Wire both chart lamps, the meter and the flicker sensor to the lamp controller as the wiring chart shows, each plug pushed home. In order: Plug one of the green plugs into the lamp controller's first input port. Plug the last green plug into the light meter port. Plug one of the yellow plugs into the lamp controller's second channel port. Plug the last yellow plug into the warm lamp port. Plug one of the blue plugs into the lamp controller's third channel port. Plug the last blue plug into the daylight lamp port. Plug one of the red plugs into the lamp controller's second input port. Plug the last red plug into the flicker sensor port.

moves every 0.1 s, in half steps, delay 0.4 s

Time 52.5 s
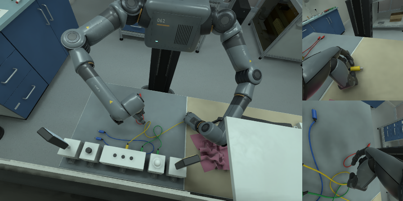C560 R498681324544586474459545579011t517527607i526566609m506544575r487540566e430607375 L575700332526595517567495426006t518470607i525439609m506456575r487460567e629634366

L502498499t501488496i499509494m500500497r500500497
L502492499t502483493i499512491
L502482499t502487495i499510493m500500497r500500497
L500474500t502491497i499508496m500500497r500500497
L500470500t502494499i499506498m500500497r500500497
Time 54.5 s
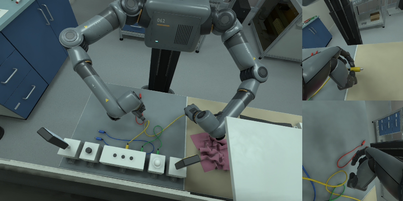C560 R500681331550583475473543586011t517527607i526566609m506544575r487540566e426609379 L572687336525597500536491407001t517468607i525446609m506455564r486458557e631628364

R516502500509518473500 L476492488492560502500t503488495r500499499e471466469
R518502489509516471500 L474498480495560495500t503489495i499510494e458458460
R521502478506514467500e503528510 L472504473497560490500t504487494i499512493e444458455
R521502469504512468500 L471512462500558485500t504485493i499514491e428460456
R520502468502510468500 L471516454501558481500t505483491i499516489r500500501e419468460
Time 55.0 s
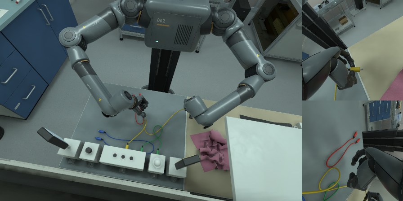C560 R504681335562574473498536593011t517527607i526566609m506544575r487540566e422613386 L566681335511597478483480403001t516467607i525446609m506455563r486457557e629618358

R520502468500510469500 L469524446501558481500t505481490i499517488e414468466
R520502466500510471500 L467530441502558483500t506479488i499519486e414478474
R518502468501508473500 L467534432500558485500
R515502473498506478500 L469536432499554490500
R515504477499506482500 L476532442500546494500
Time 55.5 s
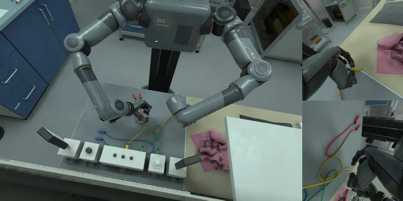C560 R510681328577555468519529594011t517527607i526566609m506544575r487540566e423621388 L559684326509596472432485428000t516467607i525446609m506455563r486457556e613608347

R511500480500504485500 L483524459501534496500
R506500490500502492500 L490514480499518498500
hold
L500500500t506481490i499517488
L500500500498500501500t505485492i499514491r500500499
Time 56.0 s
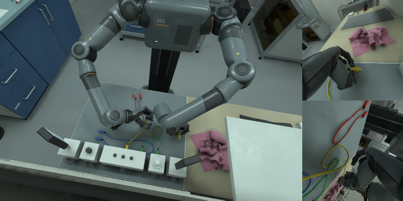C560 R514681320585538463530523593011t517527607i526566609m506544575r487540566e428630387 L551693309505595470405495468000t516467607i525446609m506455563r486457557e594606343

L500500500t505490495i499510494m500499499
L499500496i499509495
L495496472m500500501
L488494447
L483494432
